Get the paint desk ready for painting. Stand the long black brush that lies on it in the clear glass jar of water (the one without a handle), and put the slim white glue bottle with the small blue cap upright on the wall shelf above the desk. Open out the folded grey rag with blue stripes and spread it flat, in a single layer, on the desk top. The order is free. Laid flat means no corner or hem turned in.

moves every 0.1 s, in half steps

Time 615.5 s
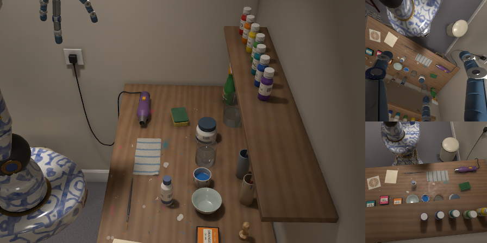C541 R421624492501600501500499600142t500418647i571541647m429541647e385602431

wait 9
R500502500
R505512497500506500500t500506500i495497500m505497500
R511526494500512500500t500512500i490494500m510494500
R518550488500520500500i490494500m510494500
R527572482500528500500t500509499i491495499m509495499
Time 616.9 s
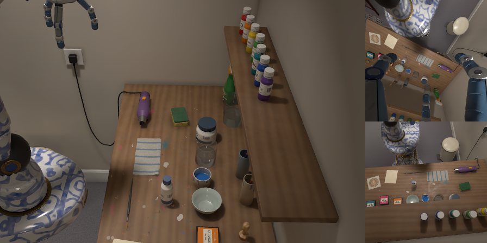C541 R423629491500600500508500600127t500429647i562536647m438536647e382602429

R530586479500534500500t500506500i491495500m509495500
R534590478500538500500t500505500i490495500m510495500
R534590478500538500500t500506500i490494500m510494500
R534590478500538498500t500507500i490494500m510494500
R532590479500536498500t500508500i490494500m510494500
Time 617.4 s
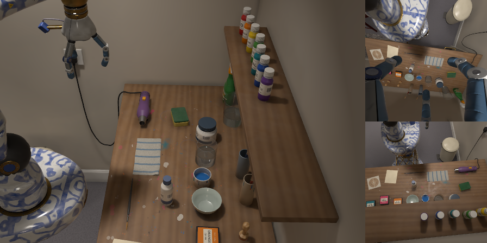C541 R431651486500600500537500593102t500437647i550529647m450529647e376602427

R533590481500536498500t500508500i490494500m510494500
R535590480500538498500t500508500i490494496m510494496
R534590478500538500500t500508500i490494492m510494492
R534592478502538500500t500509500i490494488m510494488
R532592479502536498500t500509498i490494489m510494489
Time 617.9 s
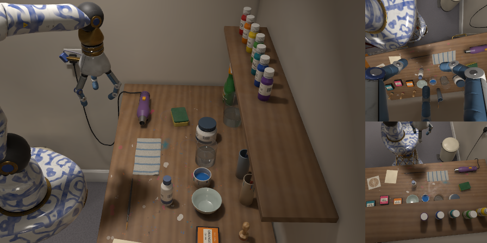C541 R440677480499600500568500573066t500451647i532518640m468519640e379602428

R532590479500536498500t500512493i490495493m510495493
R533590481500538498500t500512489i496498497m503498497
R535590480500538498500t500512488i497499499m503499499
R535590480500536498500t500511492i497498500m503498500
R534590478500536498500t500508496m503498500
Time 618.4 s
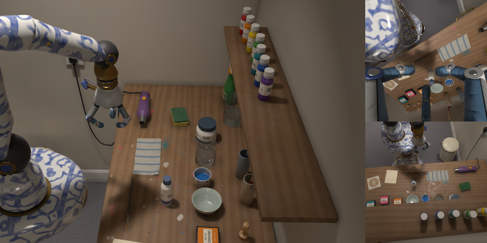C541 R449702474500600500589500546042t500469634i524514633m476514633e391602431

R535590480500538500500t500504501i499499500m501499500
R533590481502538500500t500499501i493496496m507496496
R535592480502536498500t500494501i499500500m501500500
R533592481500536498500t500501498
R531590481500534498500t500504499
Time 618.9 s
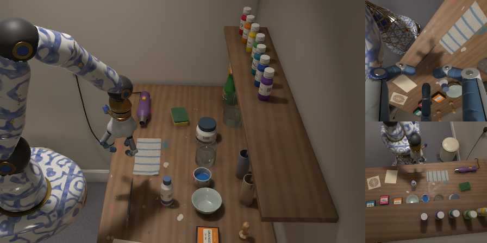C541 R458726469499600500599501514035t500469634i520512632m480512632e412606435

R523590485500526498500
R516588488500516498500i501500500m499500500
R507586492
R503578495
R502558498
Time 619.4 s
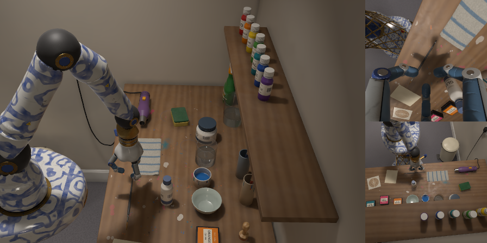C541 R462749466499600500600501500034t500475633i521512633m478512633e431615442

R500538498
R500518498
hold
hold
hold
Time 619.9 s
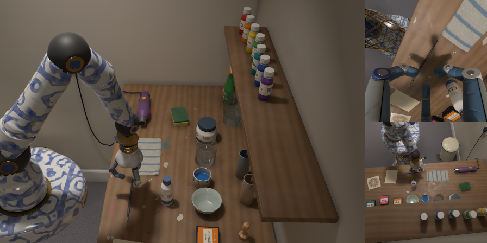C541 R462754466500600500600500501034t500475633i521512633m478512633e434618444

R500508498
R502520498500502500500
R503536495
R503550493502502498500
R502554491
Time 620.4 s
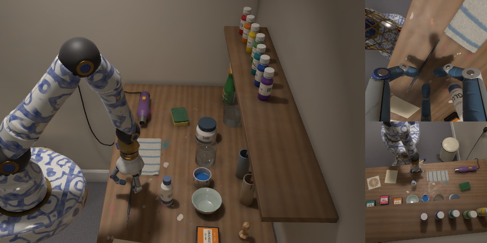C541 R462763465500600500600500500034t500475633i522512633m478512633e439623447

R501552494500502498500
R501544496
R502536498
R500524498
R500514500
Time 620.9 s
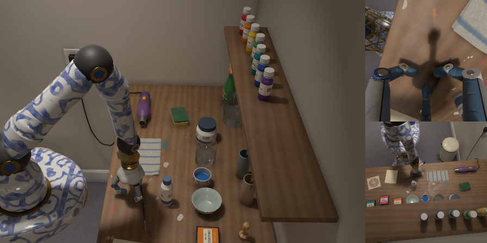C541 R462772464500600500600500499034t500475633i522512633m478512633e445630452

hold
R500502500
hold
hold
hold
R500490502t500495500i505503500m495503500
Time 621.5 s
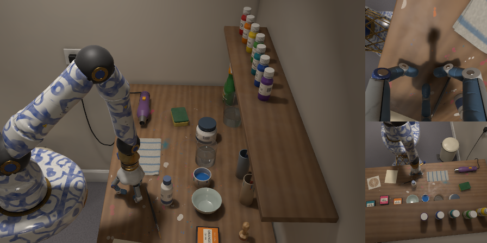C541 R462773464501600500600499499034t500475633i522512633m478512633e446631453

R501480504t500497500i503502500m498501500
R501462506500502498500t500493501i507504502m493504502
R502448508499504496500t500492505i510506508m490506508
R502436510496508493500t500487512i512507513m487507513
R502434510496512491500t500484512i512507510m488507510
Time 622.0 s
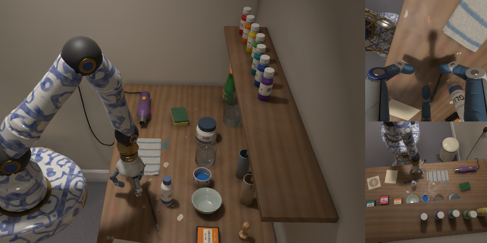C541 R463762466504600499600496496059t500464638i533519640m467519640e437623451

R504448509496510493500t500485508i513507507m487508507
R504466507497506495500
R503484503497504497500
Rt500498499m498501500
Rt500498500
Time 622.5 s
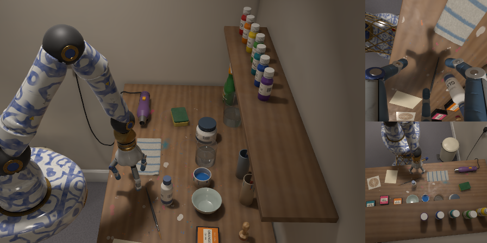C541 R464754467509600497599491490088t500449646i545526647m454527647e429617452

hold
Ri501501500
Rt500495501i504503501m496502501
Rt500487502i512507501m488507502
Rt500478501i520512500m480512501
Rt500475499i521512499m479512499
Rt500484498
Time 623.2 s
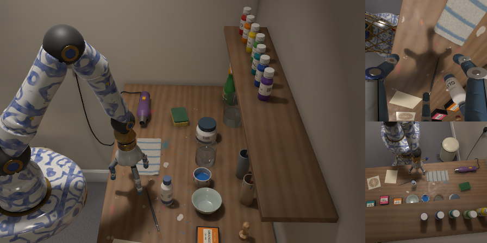C541 R464754467508600497599491490131t500426648i564537648m436537648e429618452

Rt500492498
hold
hold
R504496499497504497500t500504501i498499500m501499500
R508492498496508493500t500513501i494496500m506496500
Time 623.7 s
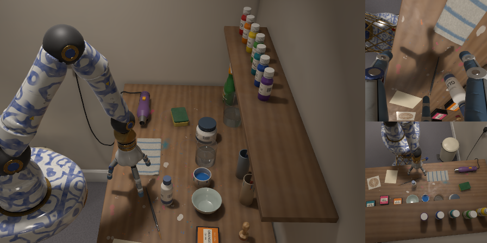C541 R464754467509599496599490489142t500419646i570541647m430540647e429617453

R515488501493516485500t500513500i490494500m510494500
R521484502491522479500t500510499i491495499m509495499
R523480503489526476500t500506499i491495499m509495499
R525478503488526474500t500505500i491495500m509495500
R527478502488526472500t500505500i490494500m510494500
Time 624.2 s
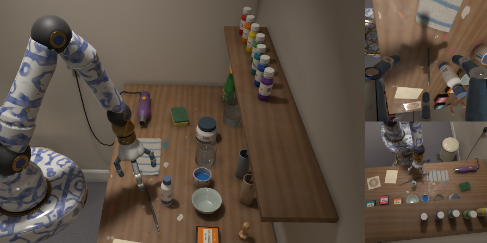C541 R469750467522597487593475474117t500434646i558533647m443533647e418618466

R527478502488528472500t500505500i490494500m510494500
R527478502488528472500t500506500i496498500m504498500e445526567
R527478502486528472500t500507500i496498500m504498500e448532564
R527480502486526472500i499500500m501500500
R528480504488526472500i488493499m512493499
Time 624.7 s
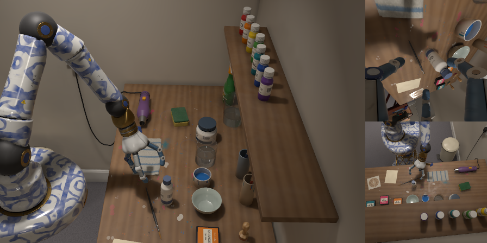C541 R477744467539586468574450455095t500444647i548528647m453527647e404624481

R528480504488526474500t500498500i498499500m501499500
R525482503489524476500t500503500
R519486502491518479500t500503500
R511490502493512487500
R504496501496506493500
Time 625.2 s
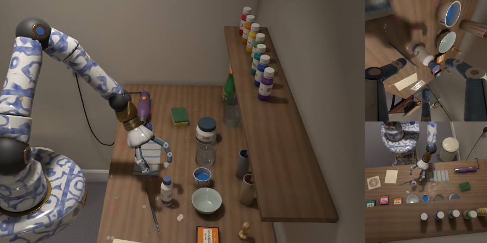C541 R482739468547575454554434448089t500447647i545526647m454526647e397633492

R502498500
hold
hold
hold
R503508495t500505500i496498500m504498500
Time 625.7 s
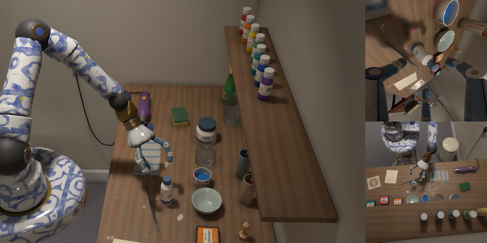C541 R483739467548574453553433448089t500447647i545526647m454526647e396634493

R507518492t500508499i490494499m510495499
R514534487t500502500i498499500m502499500
R519544482t500504500i497498500m504498500
R520550477t500506500i493496500m507496500
R520550477t500512499i487492498m514492498
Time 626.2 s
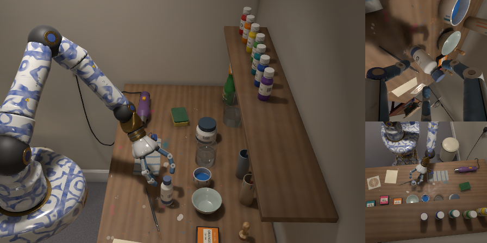C541 R487750463548574452553433448070t500456646i537522646m463522646e402642497

R518544480t500501500i499499500m501499500
R517538482i505502500m496502500
R515532485m493504501
R514526487
R510520490
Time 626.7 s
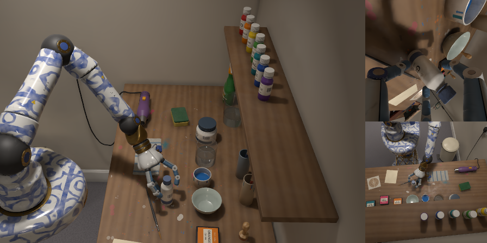C541 R491759459548574453553433448073t500456646i539522646m462522646e408650500

R505512493
R502506498
hold
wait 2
Rt500505500i495498500m505497500
Rt500511500i490495500m510494500
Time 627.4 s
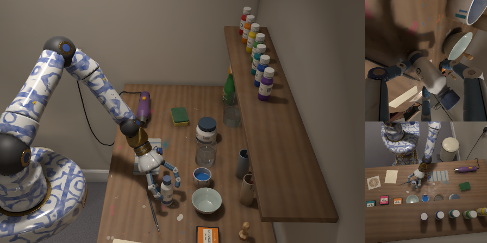C541 R491760459548574453553433448069t500458646i537521646m463521647e410652501

Rt500512500i490495500m510494500
Rt500512500i490494500m510494500
Rt500510500i490494500m509495500
Rt500502499i497498499m504498499
Rt500503498i494496497m505497497
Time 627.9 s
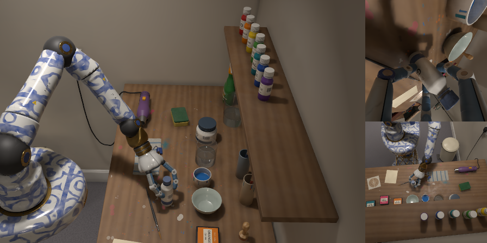C541 R491760459548574453553433448045t500469647i528517647m475514647e410652501

Rt500510497i488492496m510494496
Rt500511497i487492496m511494496
Rt500511497i487492496m512495497
Rt500511497i486491495m513494496
Rt500512496i485491494m514494495
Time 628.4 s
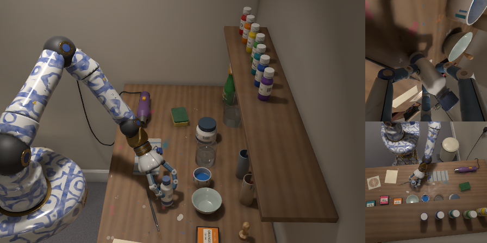C541 R491760459548574453553433448041t500472646i527515646m476513646e410652501

Rt500512496i484490494m514493494
Rt500513496i482490493m515492494
Rt500513495i481489492m517492493
Rt500514495i480489492m518491493
Rt500515494i479488491m519491492
Ri478487490m520490491
Rt500516493i477487489m521490490
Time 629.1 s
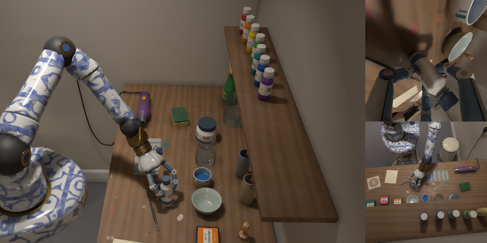C541 R491760459548574453553433448040t500473646i526515646m477513646e410652501

hold
R502494500
R502488500
R500472498
R500452500t500513495i476490489m522491489
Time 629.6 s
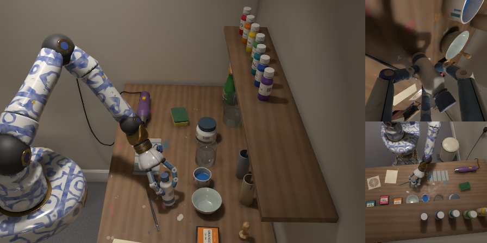C541 R491756458548574453553433448037t500476645i526513646m477512646e409649500

R500428498
R503408497
R508398490
R517396482i475490489m523492489e491422439
R524398477e496426433
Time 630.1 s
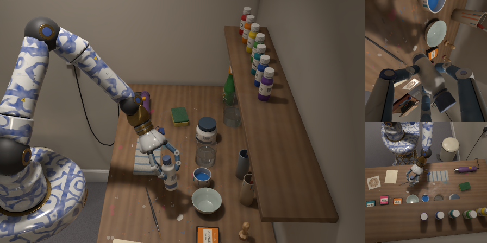C541 R493734457548574453553433448037t500476645i526513646m477512646e405631488

R529396471e496434433
R528394469t500512495i475491489m523493489e494442434
R528394469e492448434
R528396469500500500500e492456434
R528400469i475492490
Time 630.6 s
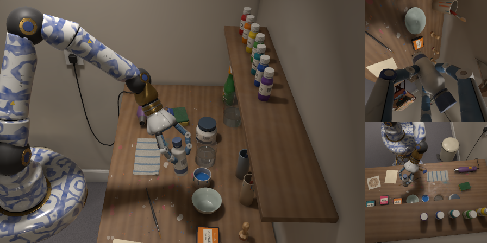C541 R501704448547575454553434448037t500476645i526514646m477513646e403615469

R527404472500492502500
R525408474501482504500
R523414473501474506500
R521422475502470508500
R520424477502466510500t500511496i474492489m524493489
